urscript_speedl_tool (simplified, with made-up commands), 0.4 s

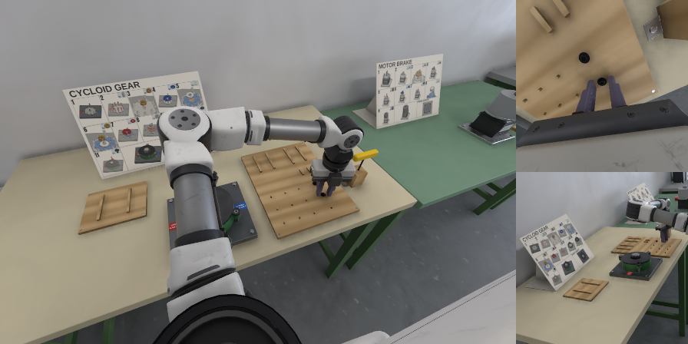R 210 515 415, 0 100 -1, 100 0 -1, 24. Base. Camera 535, 0 72 70, 100 0 0

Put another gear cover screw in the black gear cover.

speedl(in_tool([0.000, -0.001, 0.000, 0.01, 0.00, 0.00]), a=5)
rq_move(255)
set_base([0.000, 0.000, 0.000])
